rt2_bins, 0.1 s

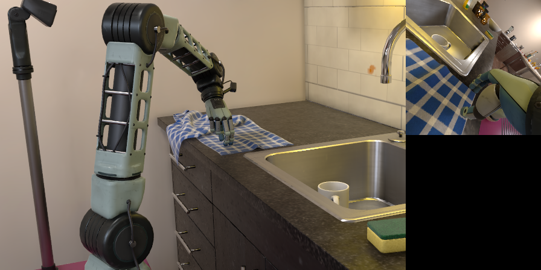R 616 176 945, 0 1 -100, -1 -100 -1, 40, tips 13 13 105, 20 66 106, 5 66 105, -8 34 56, -18 33 50. Camera 120 -1283 1328, 28 93 -23, 95 -30 -6

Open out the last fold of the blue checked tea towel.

0 128 128 123 128 128 128 129 128 128 128 128 128 128 128 128 128 128 128 128 128 128 128
